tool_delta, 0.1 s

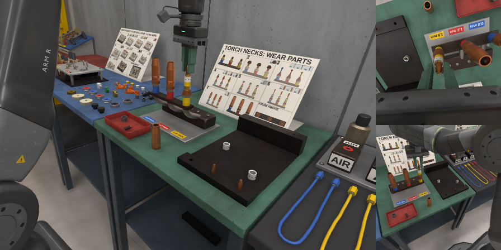R 9 161 716, 0 100 0, -59 0 81, 19. Base. Camera 390, 2 45 89, 100 -5 0

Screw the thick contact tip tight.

R501500500500500465481 B500500500
